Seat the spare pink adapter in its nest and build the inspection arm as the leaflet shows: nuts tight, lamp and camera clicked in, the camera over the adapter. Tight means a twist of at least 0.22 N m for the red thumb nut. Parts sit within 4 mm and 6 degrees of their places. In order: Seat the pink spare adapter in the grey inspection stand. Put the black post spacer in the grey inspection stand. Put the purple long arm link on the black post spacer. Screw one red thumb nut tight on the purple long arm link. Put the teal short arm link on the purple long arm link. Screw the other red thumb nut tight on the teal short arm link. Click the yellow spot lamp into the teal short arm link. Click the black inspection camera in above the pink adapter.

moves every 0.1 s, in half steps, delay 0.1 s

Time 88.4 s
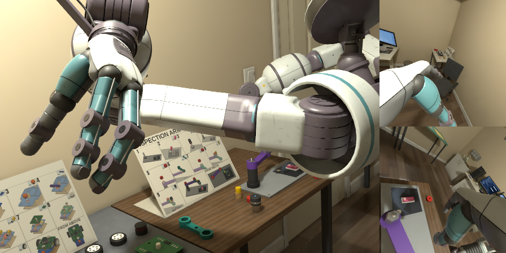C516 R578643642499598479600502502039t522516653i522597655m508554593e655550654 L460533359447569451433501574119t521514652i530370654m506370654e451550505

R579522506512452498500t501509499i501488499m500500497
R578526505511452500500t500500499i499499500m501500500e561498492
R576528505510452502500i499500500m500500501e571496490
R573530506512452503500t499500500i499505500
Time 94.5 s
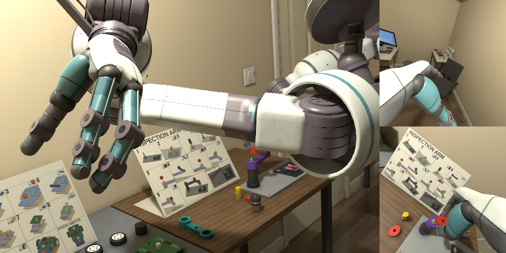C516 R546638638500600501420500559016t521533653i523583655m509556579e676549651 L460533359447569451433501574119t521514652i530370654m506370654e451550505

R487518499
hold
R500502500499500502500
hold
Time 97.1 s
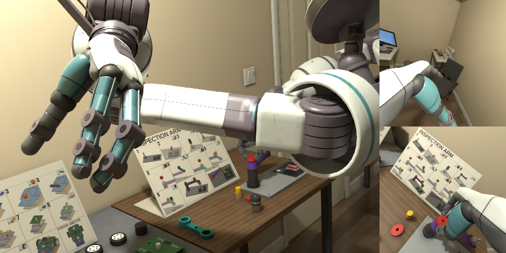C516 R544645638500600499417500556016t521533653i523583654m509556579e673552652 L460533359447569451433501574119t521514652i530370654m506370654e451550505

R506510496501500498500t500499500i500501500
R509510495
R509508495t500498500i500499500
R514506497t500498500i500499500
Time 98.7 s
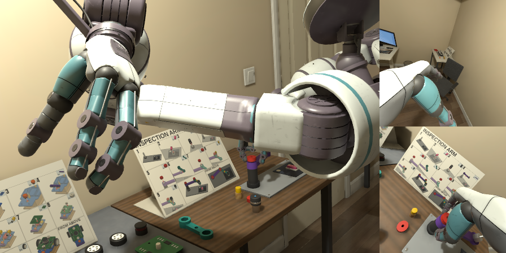C516 R548647637501600499417501555033t521522653i522597655m509554592e677553651 L460533359447569451433501574119t521514652i530370654m506370654e451550505

R565500494i500496500
R549500457e544506487
R509500435i501493499e492500503
R470500430i501492499e447494515
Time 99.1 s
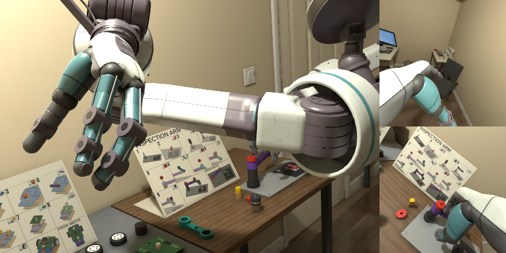C516 R559647633500600500418500557030t521522653i522591655m509554592e686554649 L461532360446569451433501574119t521514652i530370654m506370654e451550505

R439502458i500499500e421490520
R430504502i499503500
R452502543i499505501
R488500566i499505500
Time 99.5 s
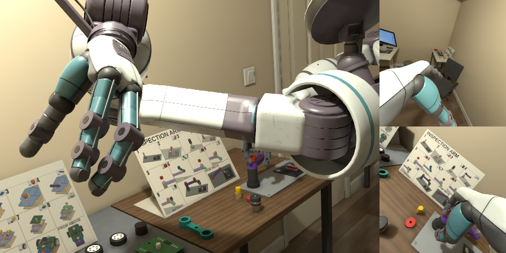C516 R546647630501600499417501555029t522522653i523589654m509554592e673553652 L460533359447569451433501574119t521514652i530370654m506370654e451550505

R534498561
R563500536i499502500e574502482
R565500494i499497500e563506482
R548500457i500495500e541506489
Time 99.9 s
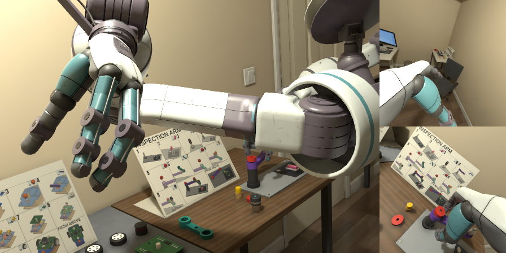C516 R556647638500600499417500556033t521522653i521598655m509554593e685553649 L461532360447569451433501574119t521514652i530370654m506370654e451550505

R509500435i500494500e495504502
R469500432i501493500e450498517
R439502458i500499500e423494521
R430504502i499503500e426488518
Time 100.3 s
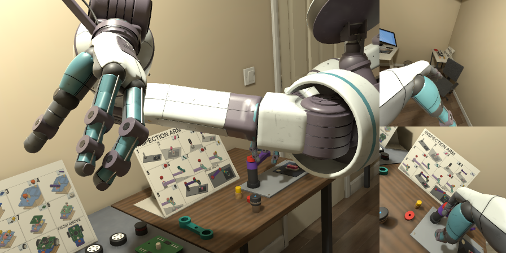C516 R553647627500600500417500556028t521522653i522588654m509554592e678554651 L461533359447569451433501574119t521514652i530370654m506370654e451550505

R452502543i499505500
R488500566
R532500560i499504500
R563500536
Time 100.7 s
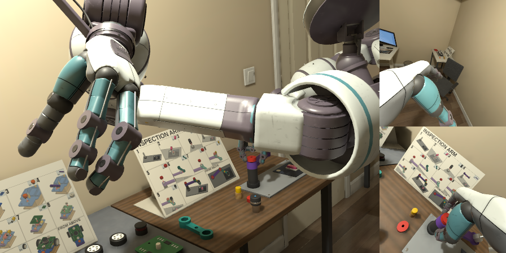C516 R548647637501600499417501555032t521522653i522596655m509554593e677553651 L460533359447569451433501574119t521514652i530370654m506370654e451550505

R568500493
R550500456i500495500e544504487
R509500435i500494500e492500503
R469500433i501493500e448494516
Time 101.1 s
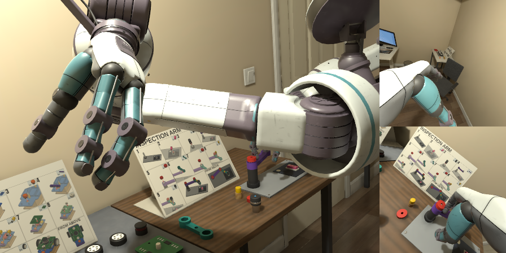C516 R559647633500600500418500557030t521522653i522592654m509554592e686554649 L461532360446569451433501574119t521514652i530370654m506370654e451550505

R438502460i500498500
R430504502i499502500
R454502544i499504500
R489500565i499505501
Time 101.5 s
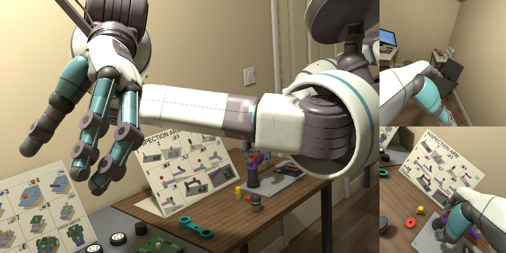C516 R546647630501600499417501555029t522522653i522590654m509554593e673553652 L460533359447569451433501574119t521514652i530370654m506370654e451550505

R534500561e547498491
R563500536i499501500e571502483
R565500494e567508484
R550502456i500495499e543510489
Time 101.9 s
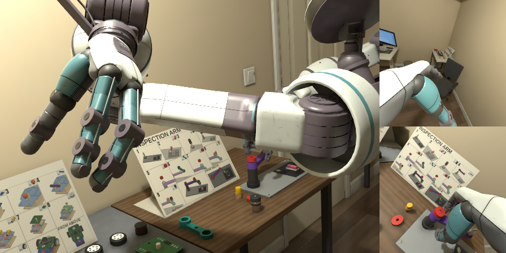C516 R555647638500600499417500556033t521522653i521598655m509554593e685554649 L461532359447569451433501574119t521514652i530370654m506370654e451549505

R511500435i500494499e495504502
R470500430i501492499e449498514
R437500458i500499500e420490522
R430504502i499503501
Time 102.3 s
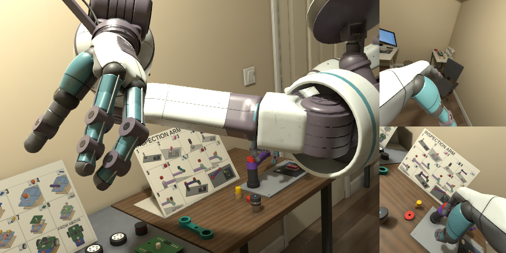C516 R553647627500600500417500556028t522522653i522588654m509554592e678554651 L461533359447569451433501574119t521514652i530370654m506370654e451550505

R454502544i499504501
R485502565i499504501
R496500552i499503500
R493504527
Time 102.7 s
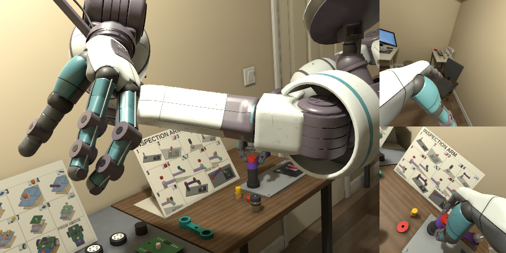C516 R546647637501600499417501556031t521522653i522593655m509554593e674553652 L460533359447569451433501574119t521514652i530370654m506370654e451550505

R491504507
R493502501
hold
hold
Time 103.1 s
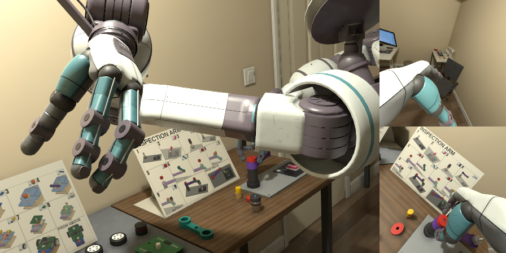C516 R544648638500600499417501556031t521522653i521593655m509554593e673553652 L460533359447569451433501574119t521514652i530370654m506370654e451550505

hold
hold
hold
hold
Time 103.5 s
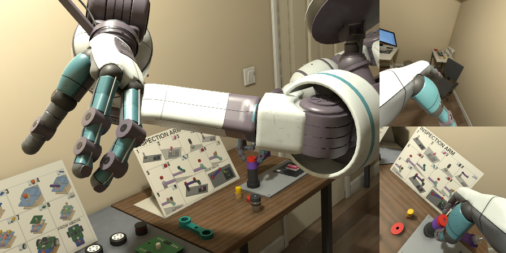C516 R545648638500600499417501556031t521522653i521593655m509554593e673553652 L460533359447569451433501574119t521514652i530370654m506370654e451550505

R508496497
R519492495
R543492505e547498491
R561496514e569500485
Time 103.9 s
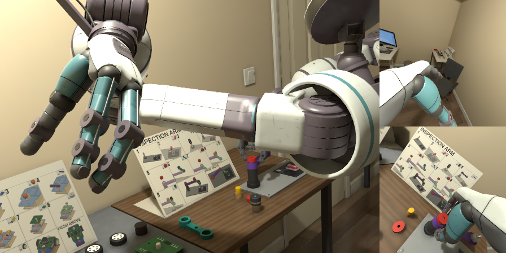C516 R549647638500600500417501556032t521522653i521597655m509554593e678553651 L460533359447569451433501574119t521514652i530370654m506370654e451550505

R562500490i500496500e564506485
R549502457i501494500e541508489
R511500435i501493499e493504501
R470500434i501493499e448496516
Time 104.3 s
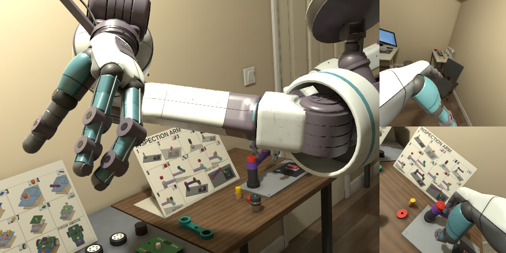C516 R559646632500600500417500556030t521522653i522591655m509554592e686554649 L461532360447569451433501574119t521514652i530370654m506370654e451550505

R439502465e425490521
R431502505498500499500i500501500e429490517
R454500544i499504501e467492506
R491500565i499505501e510496497
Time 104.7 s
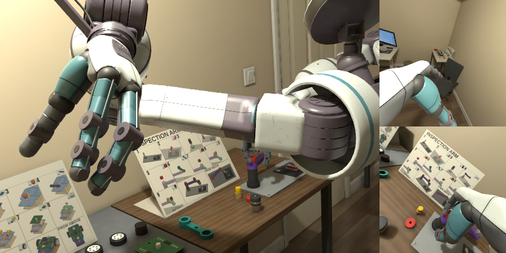C516 R546647631500600499417501556029t521522653i523589654m509554592e673553652 L460533359447569451433501574119t521514652i530370654m506370654e451550505

R533500558i499506501e548500489
R563502536i499501500e576508483
R567500495i499497500e568512482
R549502457i500494499e546510488
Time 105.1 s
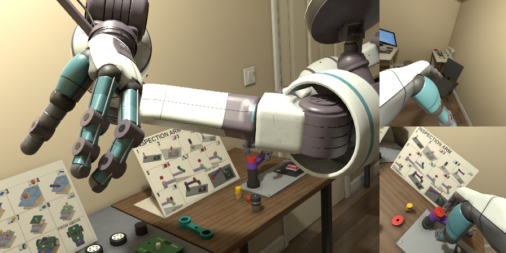C516 R556646638500600499417500556033t521522653i521598655m509554593e685554649 L460532360447569451433501574119t521514652i530370654m506370654e451550505

R508500437i500494499e497500503
R471500432i500493499
R439500463
R432506503
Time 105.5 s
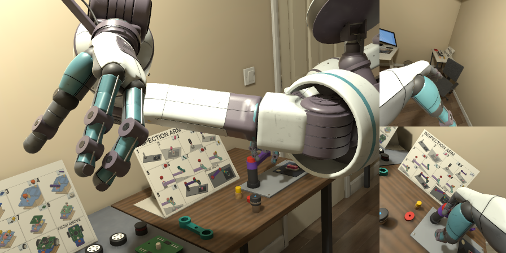C516 R553646627500600499417500556029t521522653i522589654m509554592e678554651 L461533359447569451433501574119t521514652i530370654m506370654e451550505

R454502544i499504501
R485500565e500492500
R498502553i499504501
R494504530i499502500
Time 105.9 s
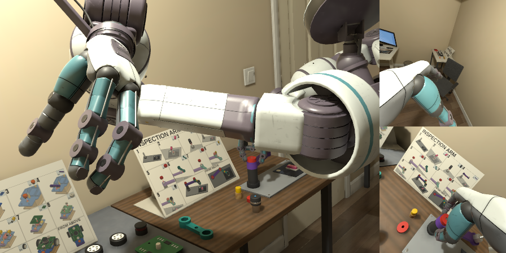C516 R546647637500600499417501556031t521522653i521593655m509554593e674552652 L460533359447569451433501574119t521514652i530370654m506370654e451550505

R492504510i500500499
R493500501502500501500
Ri500499500
hold
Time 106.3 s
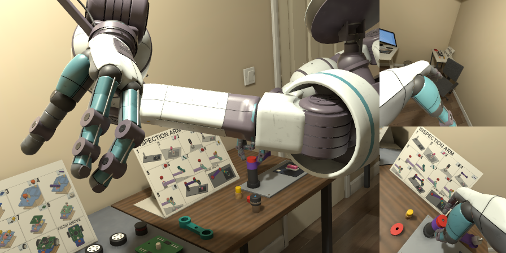C516 R544647638500600499417500556031t521522653i522593654m509554593e673553652 L460533359447569451433501574119t521514652i530370654m506370654e451550505

hold
hold
hold
hold
Rt500502500i500498500
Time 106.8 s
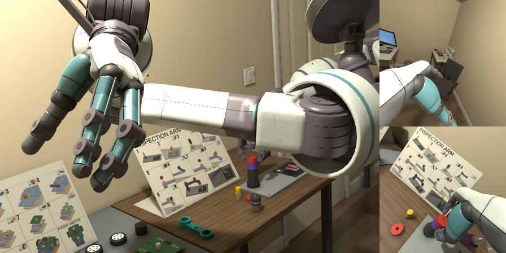C516 R545647638500600499417500556031t521522653i521593655m509554592e673553652 L460533359447569451433501574119t521514652i530370654m506370654e451550505

Rt500505500i501495500
Ri501495500
Rt500504500i501495500
Rt500504500i500495500
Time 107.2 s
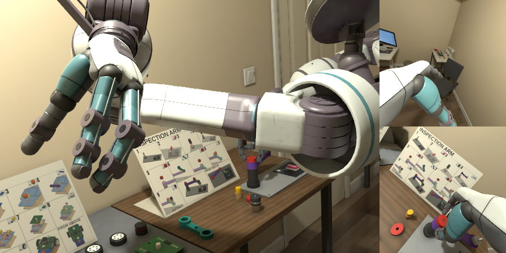C516 R545647638500600499417500556024t522527653i522589655m509554592e673553652 L460533359447569451433501574119t521514652i530370654m506370654e451550505

Rt500504500i500495500
Rt500504500i500495500
Rt500504500i500499500
Rt500504500
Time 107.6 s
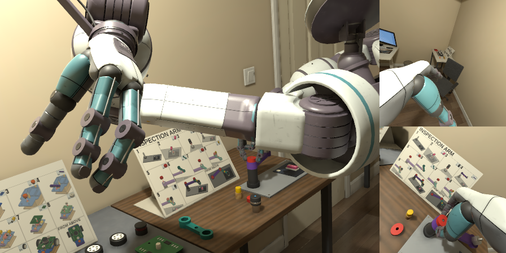C516 R545647638500600499417500556018t522531653i523585655m509554592e673553652 L460533359447569451433501574119t521514652i530370654m506370654e451550505

Rt499500500i500498500
Rt501509498i502487498m500500499
Rt502520494i504477493m500500496
R500502500500502500500t503528491i505470490
R500500500500514500500m500500496
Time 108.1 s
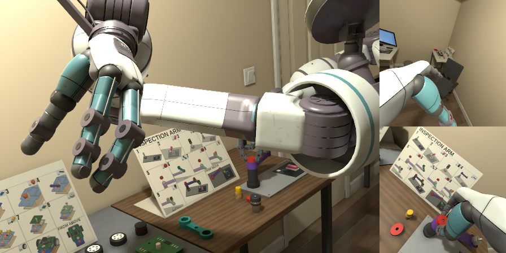C516 R545647638500600499417500556014t522533653i523582655m509554589e673553652 L460533359447569451433501574119t521514652i530370654m506370654e451550505

R501500498500526500500t502528491i504471490m500500496
R501500498500532500500m500500496
R500500500500536500500t503528491i505471490m500500496e470498505
R502500501501546498500
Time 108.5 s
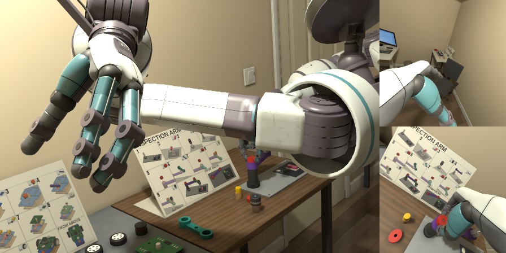C516 R544647638499600499432500573014t520534653i523582655m509554585e669554653 L460533359447569451433501574119t521514652i530370654m506370654e451549505

R502500501501558498500t504528491m500500496
R501500498501564498500
R501500498501566498500m500500497e422498505
R501500498501566498500t504528491m500501498
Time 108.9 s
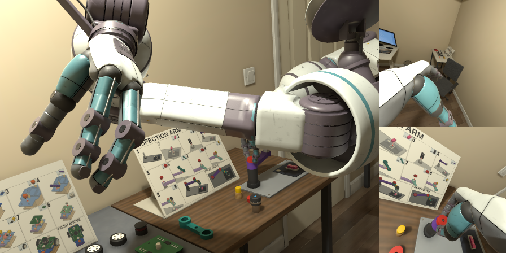C516 R545647638499600499471501596014t521534653i523582655m509554581e656555654 L460533359447569451433501574119t521514652i530370654m506370654e451550505

R501498498501566498500
R501498498499566497500
R501500498500566496500
R501500498500566496500e429504495
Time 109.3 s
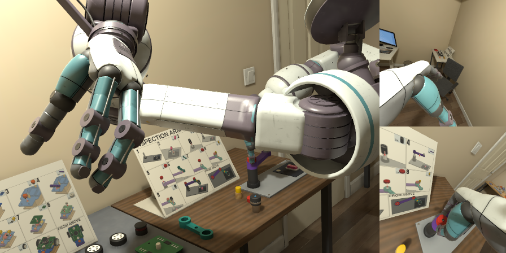C516 R545647638499600499519501598015t522534653i523582655m509555579e641558655 L460533359447569451433501574119t521514652i530370654m506370654e451550505

R501498498499564497500e427476488
R501498498499564497500e429450482
R501498498501566498500e428448480 Le502498501
R501498498501566498500e440464482
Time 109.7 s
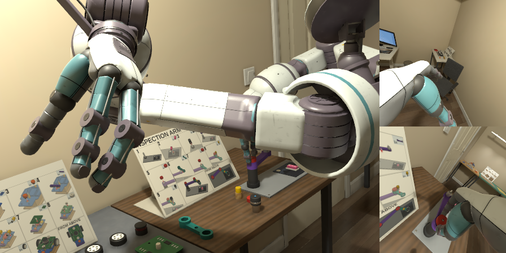C516 R545647639499600500563501578015t522534653i523582655m509555579e627550652 L460532359447569451433501574119t521514652i530370654m506370654e451549505

R501498498499566497500e465510495
R500498500498564499500
R501498498498564499500
R501498498498566499500
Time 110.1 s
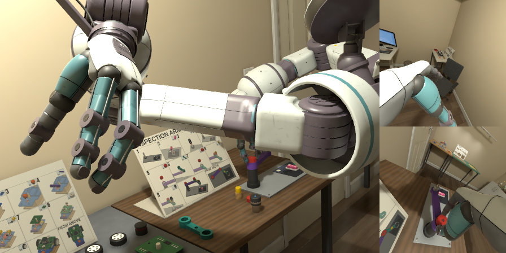C516 R545647638499600500592501540015t522533653i523582655m509555579e622554651 L460533359447569451433501574119t521514652i530370654m506370654e451550505

R501498498498566499500
R501498498498564499500
R501498498498564499500e499518502
R501498498498566499500
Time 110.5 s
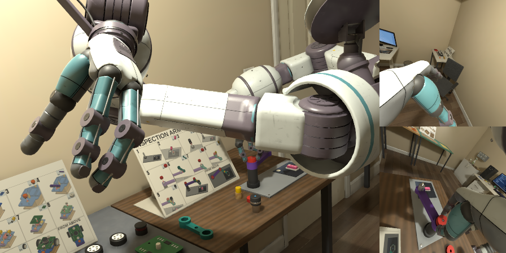C516 R545647638500600500600500493015t521533653i523582655m509555579e621559651 L460533359447569451433501574119t521514652i530370654m506370654e451550505

R501498498500566500500
R501498498499566502500
R501498496497562501500e527508507
R500498496497548501500t509529491m500500499
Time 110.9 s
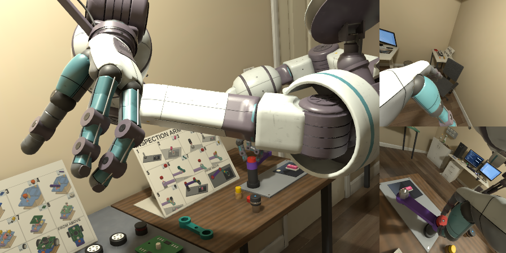C516 R545647639500600500585500448015t517533653i524581655m509555579e625562652 L460533359447569451433501574119t521514652i530370654m506370654e451550505

R499498497499532502500
R499498497500492500500
Rt515530491i503474490
hold
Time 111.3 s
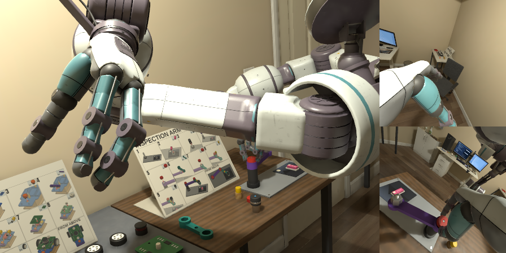C516 R545647639501600500583499445015t517533653i524580655m509555578e625562652 L460533359447569451433501574119t521514652i530370654m506370654e451550505

hold
hold
R500500500500500500500
hold
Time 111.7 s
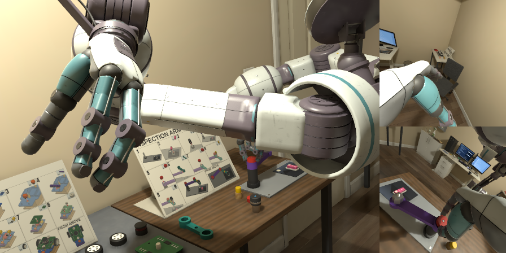C516 R545647639501600500584499445015t517532653i525580655m509555578e625562652 L461533359447569451433501574119t521514652i530370654m506370654e451550505

Rt514530491i503474491
hold
R500500500500500500500
Rt515531490
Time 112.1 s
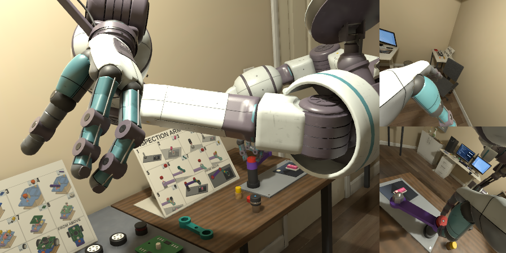C516 R545647639501600500584499446015t518532653i525581655m509555578e624562652 L460533359447569451433501574119t521514652i530370654m506370654e451550505

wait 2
Rt513526493i502478493
Rt505511498i500490498
Rt500499500i500500499
Ri500501500
Rt501499500
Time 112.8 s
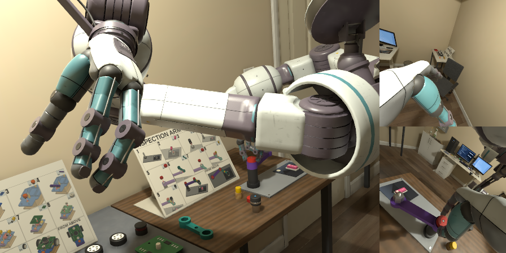C516 R545647639501600500584499446017t517531653i525582655m509555578e624562652 L460533359447569451433501574119t521514652i530370654m506370654e451550505

Ri500501500
Rt502498500i500502500
Rt502495500i499506500m500499503
Rt504492500i498509500m500500507
Rt503495500i498507500m500500507
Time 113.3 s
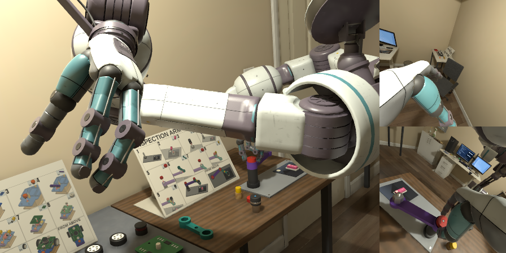C516 R545647639501600500584499446023t519527653i524587655m509555580e625562652 L460533359447569451433501574119t521514652i530370654m506370654e451550505

Rt502498500i498503500m500500508
Rt501501500m500500507
Rm500499506
hold
